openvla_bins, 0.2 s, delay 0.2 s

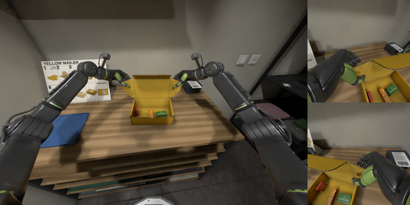R 124 -114 625, -69 56 46, 0 -64 77, 47, tips 15 16 125, 21 77 125, 4 78 125, -13 78 121, -27 80 109. L -151 -118 625, 69 55 47, 1 65 -76, 46, tips 15 -16 124, 21 -77 125, 4 -78 125, -13 -79 121, -28 -81 109. Base. Head 0 40. Camera 501, 0 -76 -64

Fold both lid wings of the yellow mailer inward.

129 127 129 128 128 128 84 128 131 128 128 126 128 128 125 128 128 125 128 128 126 128 130 129 127 128 128 128 86 128 126 128 128 130 128 128 131 128 128 131 128 128 132 128 128 128 128 128 128
